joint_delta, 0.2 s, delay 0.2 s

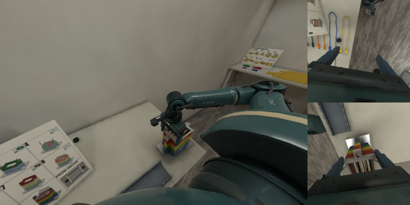R joints 64 80 -77 137 -102 85 -33, 297 -291 148, 0 0 -100, 100 -1 0, 91. L joints 91 138 -85 140 -86 94 -88, 131 459 227, 0 0 -100, -100 0 0, 110. Torso joints 440. Base. Head -36 37. Camera 100 -51 581, 64 -47 -61, -59 -81 0

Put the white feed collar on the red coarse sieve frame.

R500500500500500500500519
